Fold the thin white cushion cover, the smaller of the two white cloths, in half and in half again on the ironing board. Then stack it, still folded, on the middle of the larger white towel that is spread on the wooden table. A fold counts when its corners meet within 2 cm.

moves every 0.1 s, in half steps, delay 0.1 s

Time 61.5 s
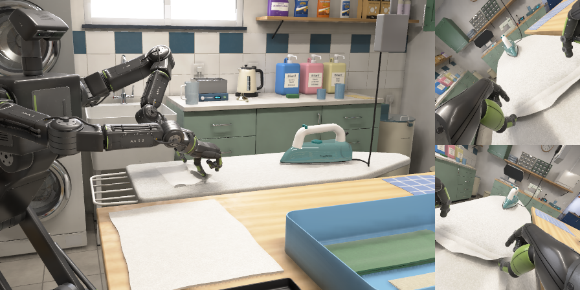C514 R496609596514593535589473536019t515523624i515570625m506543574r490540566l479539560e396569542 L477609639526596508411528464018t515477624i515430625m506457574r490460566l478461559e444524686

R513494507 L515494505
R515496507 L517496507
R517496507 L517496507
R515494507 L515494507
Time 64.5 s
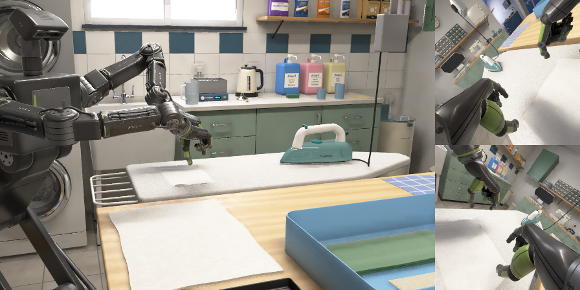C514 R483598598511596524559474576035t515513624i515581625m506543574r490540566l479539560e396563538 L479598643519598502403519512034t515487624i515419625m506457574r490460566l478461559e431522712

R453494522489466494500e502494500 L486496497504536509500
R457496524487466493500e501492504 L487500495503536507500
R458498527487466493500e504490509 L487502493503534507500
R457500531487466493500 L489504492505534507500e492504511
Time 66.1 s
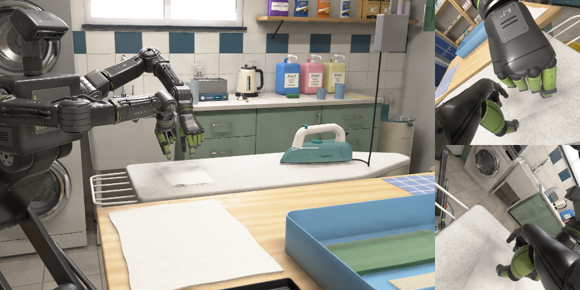C514 R455604626519598504467503595035t515513624i515581625m506543574r490540566l479539560e401557552 L474605638499600504457496590034t515487624i515419625m506457574r490460566l478461559e429526717

R491514515498496500500 L498504498
R495508505
hold
L496498499
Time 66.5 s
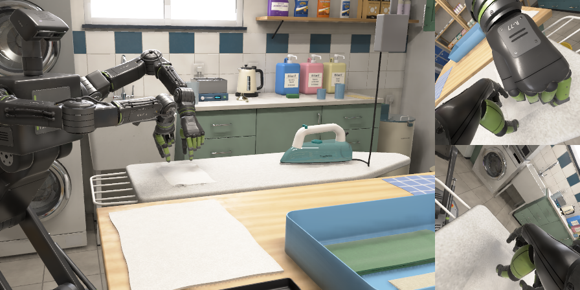C514 R454607630520598502462506592035t515513624i515581625m506543574r490540566l479539560e402559556 L474606638498600505463495593034t515487624i515419625m506457574r490460566l478461559e430528717

hold
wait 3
R498498498
hold
hold
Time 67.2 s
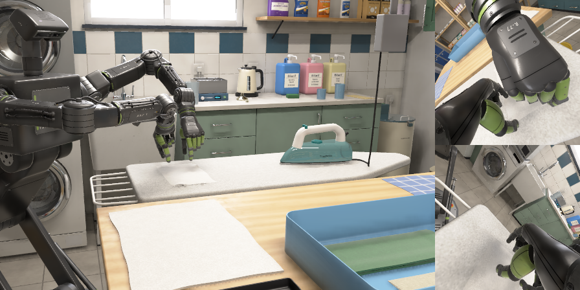C514 R454608629520598503462505592035t515513624i515581625m506543574r490540566l479539560e402559556 L474606638498600505463495593034t515487624i515419625m506457574r490460566l478461559e430528717

hold
R491516502 L498516498
R487534504e496514497 L499532496
R491530502 L499528496
R496516499 L496516497
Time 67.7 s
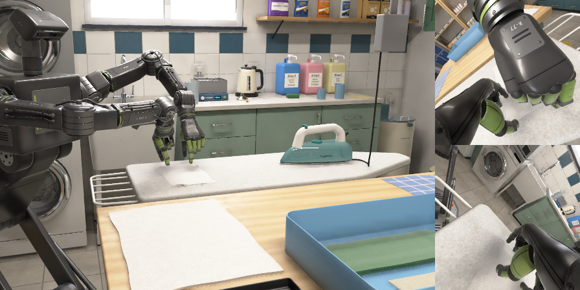C514 R453611630520598503462505592035t515513624i515581625m506543574r490540566l479539560e402560556 L474610637498600505463494593034t515487624i515419625m506457574r490460566l478461559e432529716

R496510499 L496510499
R496506499 L496504499
hold
Ri500501500
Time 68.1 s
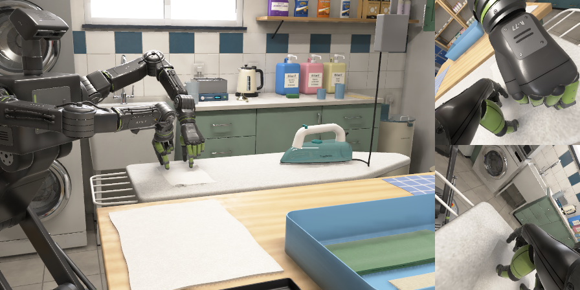C514 R452614630520598503462505592035t515513624i515581625m506543574r490540566l479539560e401562556 L474613637498600505463495593034t515487624i515419625m506457574r490460566l478461559e433529715

hold
hold
R498502498 L498504500
L498506500
L496506499i500499501
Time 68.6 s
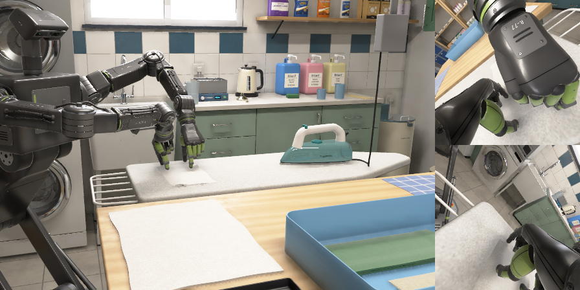C514 R452614630520598503462505592035t515512624i515581625m506543574r490540566l479539560e401562556 L475613637498600504463495593034t515487624i515420625m506457574r490460566l478461559e433530715

Ri500501501
hold
L498506502502500500500
R498504498500500500500 L498506502500500500500i500497500
R498504498509500504500 L495506503491500496500
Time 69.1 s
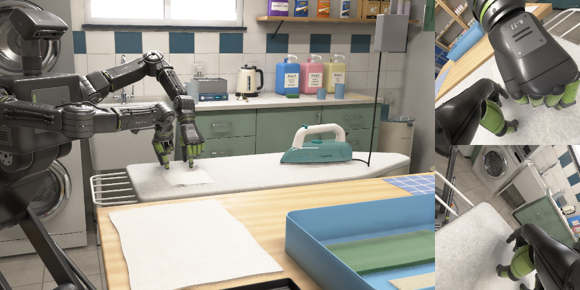C514 R452614630520598503462505592035t515512624i515581626m506543574r490540566l479539560e401562556 L475613637499600504463496593034t515488624i515421625m506457574r490460566l478461559e433530715

R499504496519500508500i500502500 L495506505483500493500
R499502496515500505500 L495504503487500495500i499496500
Ri500500499
L498504500i500501500
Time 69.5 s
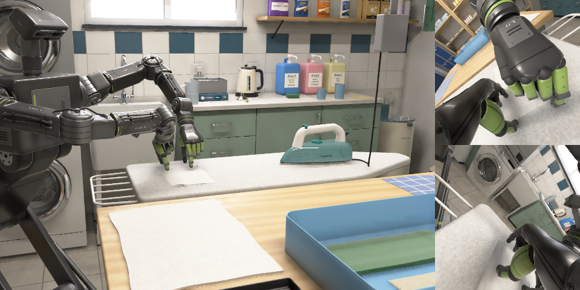C514 R452614630517598512462495592036t515512624i515582626m506543574r490540566l479539560e401566554 L474614637502600495463506593036t515488624i515417625m506457574r490460566l478461559e430534720

hold
R498504500500500500500 Lt500500501
R498504502494500499500 L498504502502500500500
R498506502489500496500t501506500i500494500 L498504500504500501500t500494501i500506500
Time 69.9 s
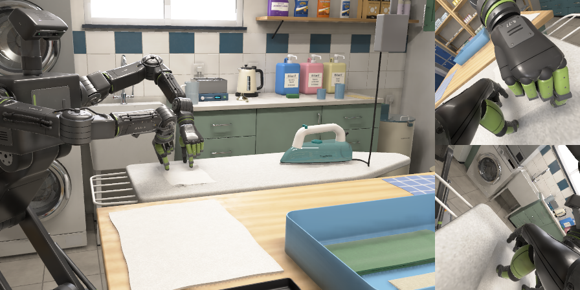C514 R452614630517598511462496593035t515512624i515582625m506543574r490540566l479539560e401566554 L474614637502600495463505593035t515488624i515419625m506457574r490460566l478461559e431534720

R498504498t500503500i500497500 L498504498504500501500t500498500i500503500
R501502494t501513499i501487499m500500498r500500498l500500498 L499504496t500487499i501512499m500500498r500500498l501500499
R502502492t502525495i503476495m500500497r500500497 L499504494t502474495i503523495m500500497r500500497l501500497
R502502492t503533491i504468491m500500497l501500497 L500502492t503464491i504531491m500500497
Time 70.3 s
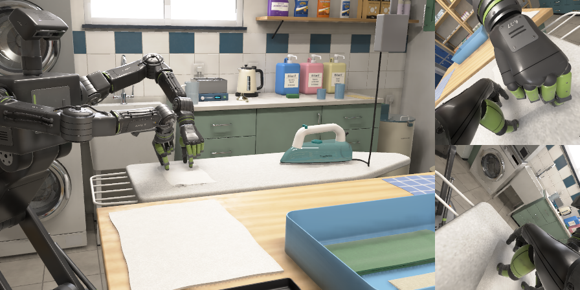C514 R453615629519598507462501593026t515518624i515574625m506543573r490540565l479539559e401564555 L475614637501600498463502593028t515485625i515426625m506457573r490460565l479461559e432533718

R499502494t503530491i503474491m500500497r500500497 L500502492t503467490i504527491m500500497r500500497
R499498494t501513497i501490498m500500497r500500497l501501498 L501498494t501483495i501513496m500500497r500500497l501499497
R497498493t500502501i500500502m500500497l501500498 L499498494t498518505i497482506m500500504r500500502l500500503
R499498494t500498502i500503503m500500497r500500497l500500498 L497498493t498518505r500499504l500500503
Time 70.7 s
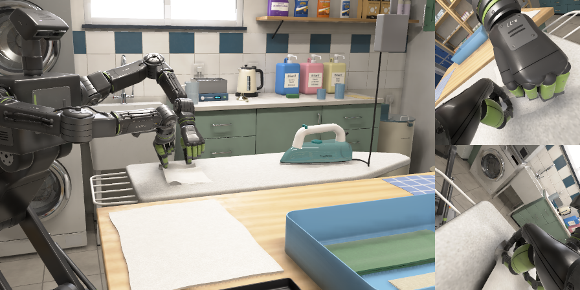C514 R453615628519598507462500593000t516539620i517554621m506543569r490540561l479540556e401564554 L475614635501600498463503593000t517458620i518448620m506457569r490460561l479461555e433532716

Ri499502502m500500497l500500498 L499498496i497483504r500499504l500500503
Rt500495502i499504502m500500497r500501497l500500498 L498500500t499515503i498488502r500500502l500500502
Rm500501498r500501499l500501498 Lt499513502i498492501l500500501
Rt499496502m500501500r500502500l500501500 Lt499513502i499494501
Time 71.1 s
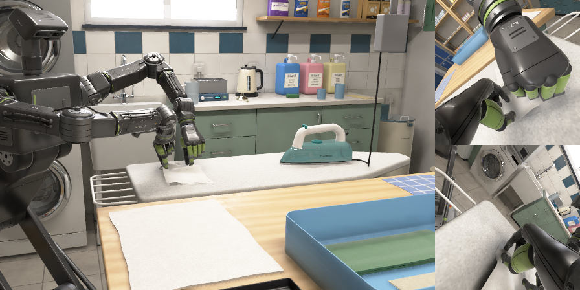C514 R454615627519598507462500593000t516537622i517557623m507544566r490540558l479540553e401564554 L476614634502600497463503593013t515471623i515430625m507457574r490460566l479461559e433532716

Ri499503501m500500502r500501502l500500501 L498498500500500500500t499512502
Rm500500503l500500502 Li500501500
Rr500500502 Li501503500
Rt500499500m500500502l501500501 Lt500504500i501504500
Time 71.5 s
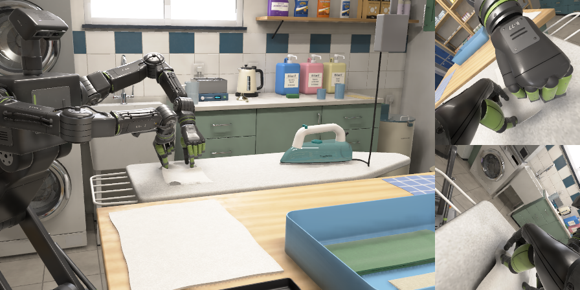C514 R453615628519598507462500593001t515535623i516559624m507544568r490541560l478540554e401564554 L476613634502600497463503593024t515481625i514427626m507457574r490460566l479461560e433532716

Lt500502500
Rt500496501i500503501m500500502r500499502l501499502 Lt500506499i500497499
Rm500500503r500499503 L496498501t500510499i499492500
Rt500497501i500502501l500499503 L496494501502498500500t500511499
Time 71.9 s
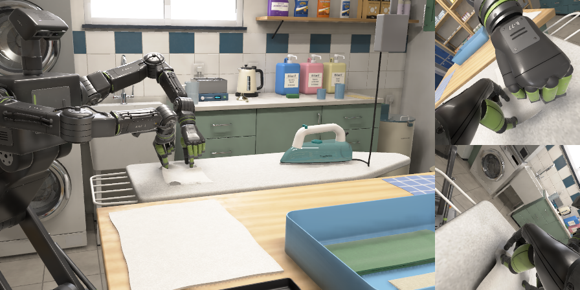C514 R454615628519598507462500593002t515535623i516559624m507544570r490541562l479540556e401564554 L476613634502600497463503593025t515482625i515428625m507457574r490460566l479461560e433532716

R498500498t500503499i500496499l500500501 L495488503i500496500
R499498496t501510497i501490497m500500498r500500499l500500499 L495486505500500500500t500499500
Rt501517494i502484494m500500497r500500497l500500498 L495490507t500494501
R499498496l501500498 L494494509t500494500
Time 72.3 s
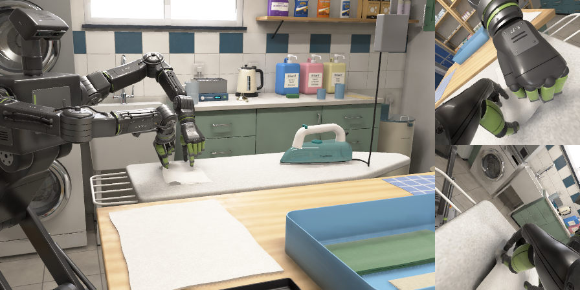C514 R454615627519598507462500593000t516539622i517554623m507544570r490540563l479539557e401564554 L475612635501600498462503593035t515490624i515422625m506457574r490460566l479461560e432531717

R497496495i502488495m500500497r500500497l501501498 L492496509t500496500
R497496495m500500497r500500497l501501498 L493498507
R499496496t501513495m500500497l500500498 L495498505
Rm500500497r500501497l500500498
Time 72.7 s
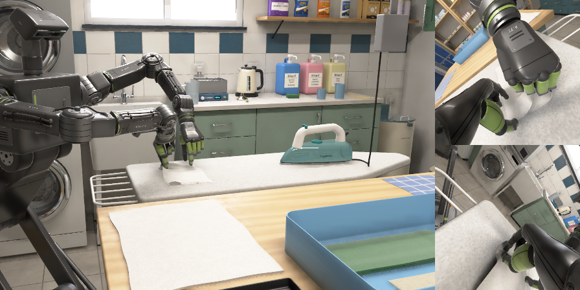C514 R454615627519598507462500593000t516540622i517554623m507544567r491540559l479540554e401564553 L475612637501600498462503593030t515485624i515422625m506457574r490460566l479461560e431532719

Ri502487495m500500497l500500498
Rr499501498l500501498
Rm500501498r499501499
Rt501514495l500501499
Ri502487495r500501499l500501499
Rr500502499
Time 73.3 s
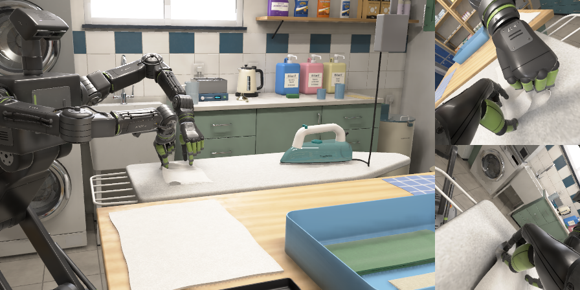C514 R454615626519598507462500593000t516540623i516554624m507545563r490542556l478541551e401564553 L475612637501600498462503593030t515485624i515422625m506457574r490460566l479461560e430532719

Ri503486494
R496492499501500496500t502515494
R496486499503500493500
R495478495504500491500
R495474495504500491500i501485494
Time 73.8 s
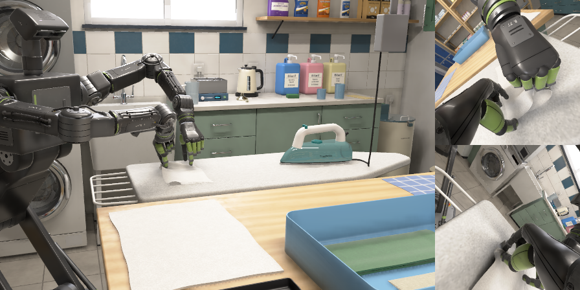C514 R454613626522597509462500593000t517540623i518554624m507545563r490543556l478542551e400564552 L475612637501600498462503593030t515485624i515422625m506457574r490460566l479461560e430532719

R497474495506500489500
R497474495506500489500
R497478493504500491500t501516494
R499482496504500491500
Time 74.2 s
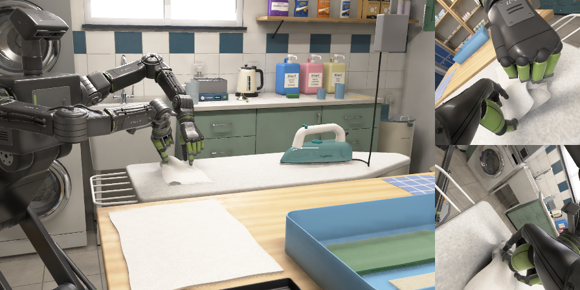C514 R454608625529595512462500593000t516539623i518554624m507545563r490543556l478542551e399563546 L475612637501600498462503593030t515485624i515422625m506457574r490460566l479461560e430532719

hold
Ri502485493
R496498499
Rt501516494
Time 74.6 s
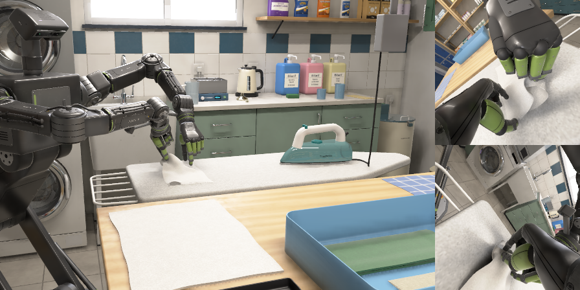C514 R454606625532594513462500593000t516540623i518554624m507545563r490543556l478542551e398562544 L475612637501600498462503593030t515485624i515422625m506457574r490460566l479461560e430532719

hold
hold
hold
hold
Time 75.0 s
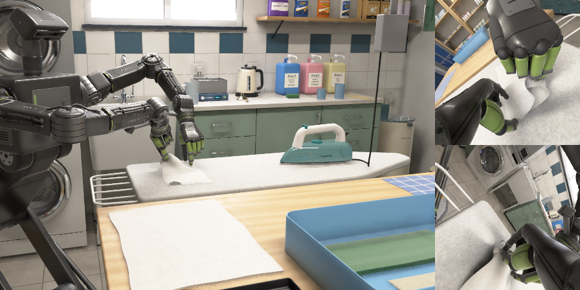C514 R454606625532594513462500593000t516540623i518554624m507545563r490543556l478542551e398562544 L475612637501600498462503593030t515485624i515422625m506457574r490460566l479461560e430532719

hold
hold
hold
hold
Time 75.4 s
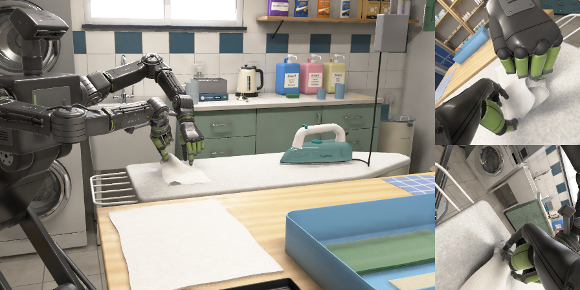C514 R454606625532594513462500593000t516540623i518554624m507545563r490543556l478542551e398562544 L475612637501600498462503593030t515485624i515422625m506457574r490460566l479461560e430532719

hold
hold
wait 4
R498492500501500496500 L490494498491500504500t500508500i500491500
R498488498503500494500 L484492499484502509500t500512500i500488500
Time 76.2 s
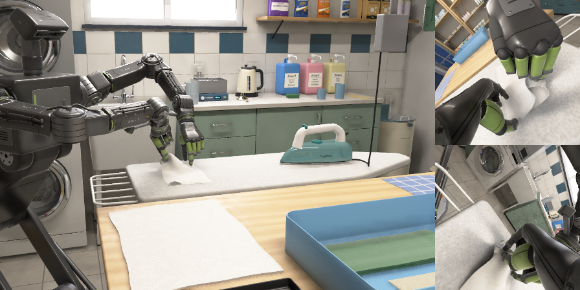C514 R454606625533594513462500593000t516540623i518554624m507545563r490543556l478542551e398562544 L474612637501600497462503593031t515485624i515422625m506457574r490460566l479461560e430532719

R497484495503500494500 L480492500479502512500i500489500
R497482493501500494500 L482492499479502512500
R500478492501500494500 L482492499479502512500
R500480492503500494500e498490491 L482492499479502512500
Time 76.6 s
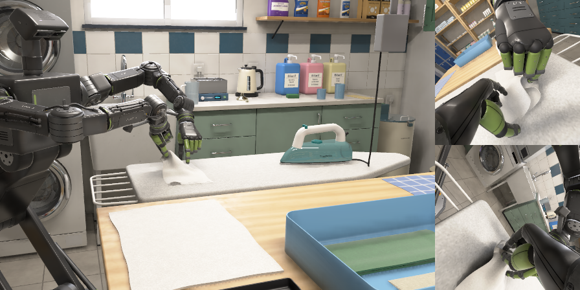C514 R455603624537592515462500593000t516540623i518554624m507545563r490543556l478542551e397562542 L471610637492598482463514592048t515497624i515410625m506457574r490460566l479461560e427541725

R500486492503500494500e498492491 L480492498480502510500e487524516
R499490494503500494500 L480494498480502510500e487516514
L475500493487502506500e495510505
L471510490e498500502
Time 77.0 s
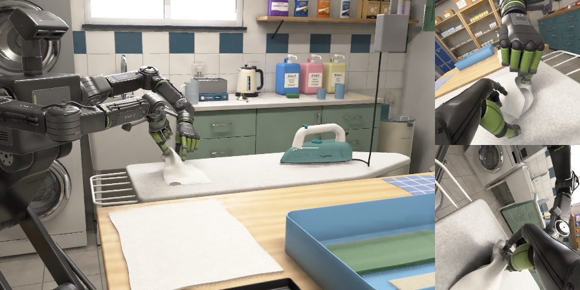C514 R455600623540590517462500593000t516540623i518554624m507545563r490543556l478542551e397560540 L467609636484593468463524590049t515497624i515410625m506457574r490460566l479461560e424546729

L479508492
hold
hold
hold
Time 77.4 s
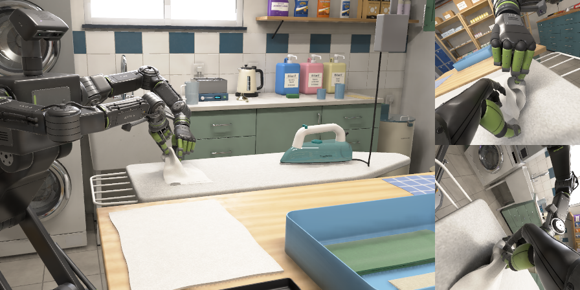C514 R455600623540590517462500593000t516540623i518554624m507545563r490543556l478542551e397560540 L464611634484593468463525590049t515497624i515410625m506457574r490460566l479461560e424546729

hold
hold
hold
hold
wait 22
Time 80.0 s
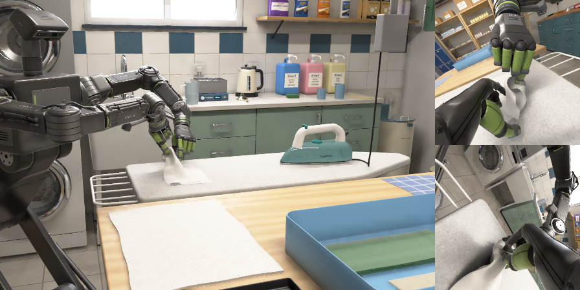C514 R455600623540590517462500593000t516540623i518554624m507545563r490543556l478542551e397560540 L464611635484593468463525590049t515497624i515410625m506457574r490460566l479461560e424546729

hold
Ri501484493
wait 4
L493498497498496502500t500502500i500498500
L487498493495494505500i500497500
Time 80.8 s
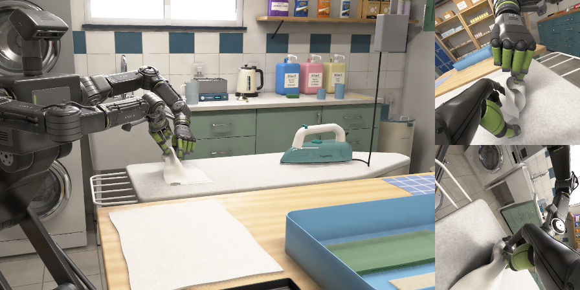C514 R455600623540590517462500593000t515540623i516554624m507545563r490543556l478542551e397560540 L464611635484593468463525590049t515497624i515410625m506457574r490460566l479461560e424546729

L485500493495494505500t500502500
L487500493495492503500
L487500493495492503500
L487502491495494503500t501501500
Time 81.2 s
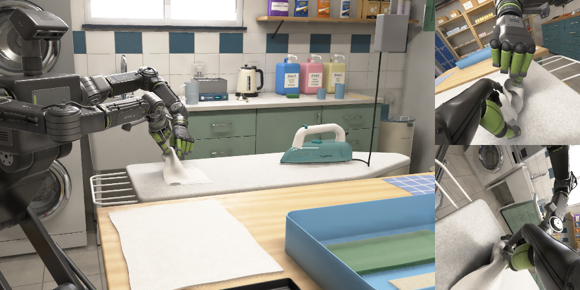C514 R455600623540590517462500593000t515540623i516554624m507545563r490543556l478542551e397560540 L462611633483591464458527587052t514499624i515407625m506457574r490460566l479461560e423547730

R498498498 L492502488497496504500
L497504483t502501500
L502502480
L502502478
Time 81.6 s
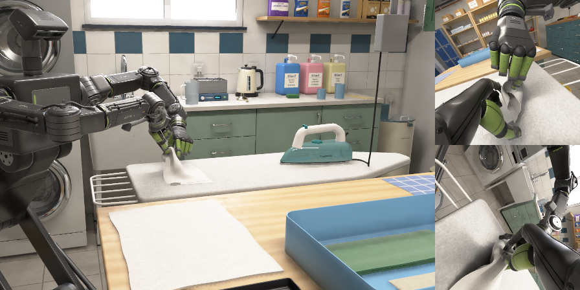C514 R455600623540590517462500593000t515540623i516554624m507545563r490543556l478542551e397560540 L461611631482590461455527585055t515502624i515407625m506457574r490460566l479461560e424546729

L502502478t500497501
L504502480t499496501
L505502483
L507502483t498494501
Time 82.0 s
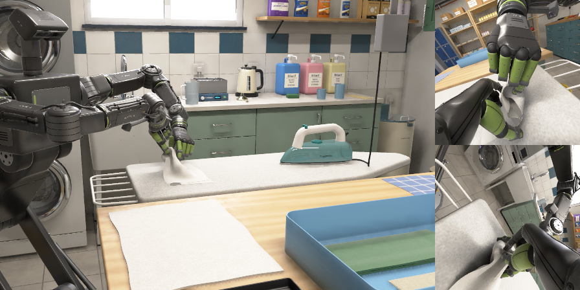C514 R455600623540590517462500593000t515540623i516554624m507545563r490543556l478542551e397560540 L462611627481590462455527585057t517504624i515407625m506457574r490460566l479461560e428544725

L509502483t497494501
L509500485t496493501
L509500485
L509500485t495495500
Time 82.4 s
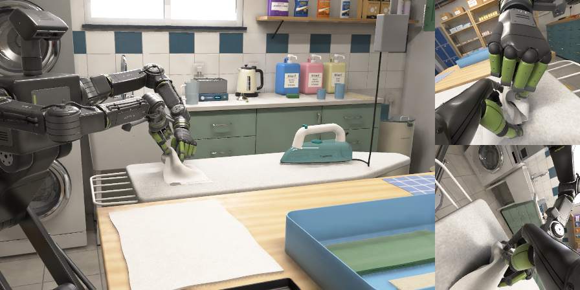C514 R455600623540590517462500593000t515540623i516554624m507545563r490543556l478542551e397560540 L465611624481590462455526585053t518501625i515407625m506457574r490460566l479461560e431543722

hold
L501502496
Lt496498500
hold
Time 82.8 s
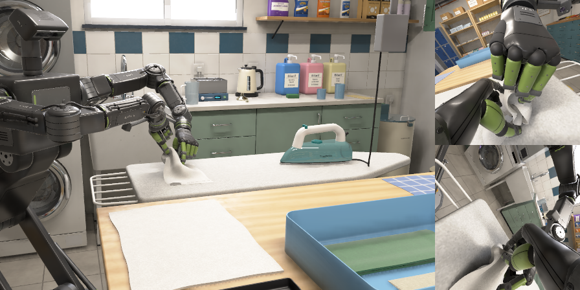C514 R455600623540590517462500593000t515540623i516554624m507545563r490543556l478542551e397560540 L466611622481590461454527585051t516498625i515407625m506457574r490460566l479461560e432543720

L498500500t495498500
L496498509t495499499
L495496517
L494492523
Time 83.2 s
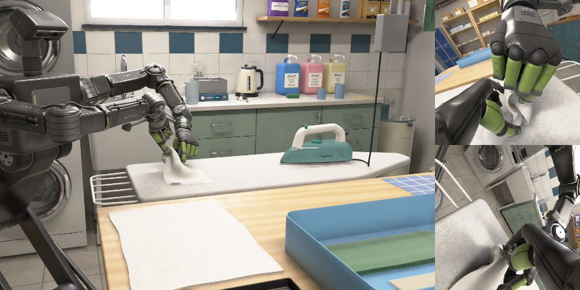C514 R455600623540590517462500593000t515540623i517554624m507545563r490543556l478542551e397560540 L466611622481590461454527585049t514496625i515407625m506457574r490460566l479461560e432544721

L495490524t500495500i500505500
L501488527504502499500t503494500
L508486530508502500500i500505500
L510484531510502502500i500505500
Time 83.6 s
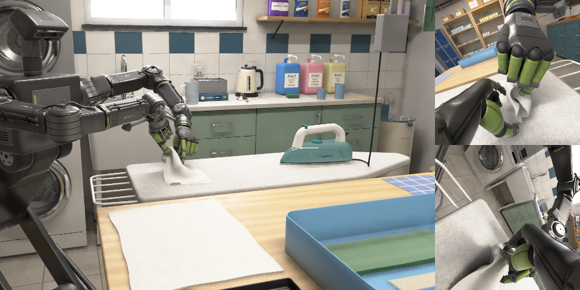C514 R455600623540590517462500593000t515540623i517554624m507545563r490543556l478542551e397560540 L466610628482591462455527585044t513493624i515411625m506457574r490460566l479461560e428544725

L510484532510504502500t501495500i500506500m500500499l500500499
L510484532510504500500t501500500i500503500m499500500l501500500
L510486532508502500500
L510484531508502502500
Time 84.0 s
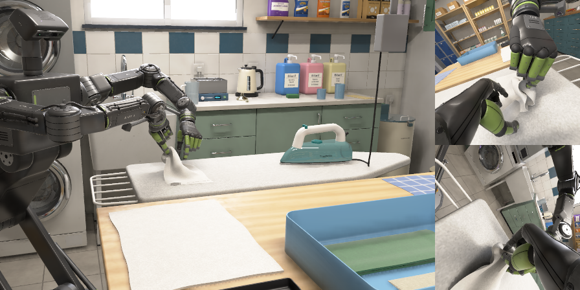C514 R455600623540590517462500593000t515540623i517554624m507545563r490543556l478542551e397560540 L469607635480593469457520588037t515489624i515417625m506457574r490460566l479461559e425543727

L509486528510502502500
L505490517m501500500
hold
hold
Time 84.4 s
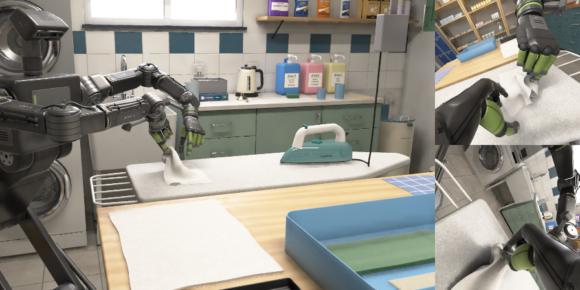C514 R455600623540590517462500593000t515540623i517554624m507545563r490543556l478542551e397560540 L471605641479594474457515589039t515491624i515416625m506457574r490460566l479461560e424543729

hold
hold
hold
hold
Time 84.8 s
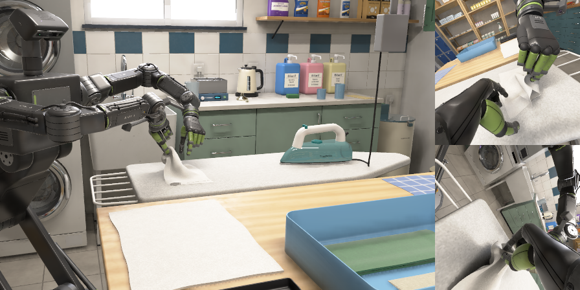C514 R455600623540590517462500593000t515540623i517554624m507545563r490543556l478542551e397560540 L471605641479594474458515589039t515491624i515416625m507457574r490460566l479461560e424543729

hold
hold
hold
hold
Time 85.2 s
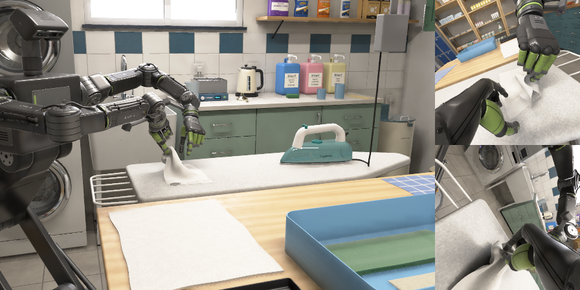C514 R455600623540590517462500593000t515540623i517554624m507545563r490543556l478542551e397560540 L471605641479594474458515589039t515491624i515416625m507457574r490460566l479461560e424543729

hold
hold
hold
hold
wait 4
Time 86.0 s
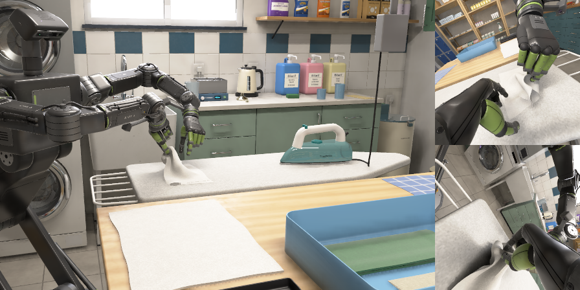C514 R455600623540590517462500593000t515540623i517554624m507545563r490543556l478542551e397560540 L471605641479594474458515589039t515491624i515416625m507457574r490460566l479461560e424543729

hold
hold
R497510506
R498522512
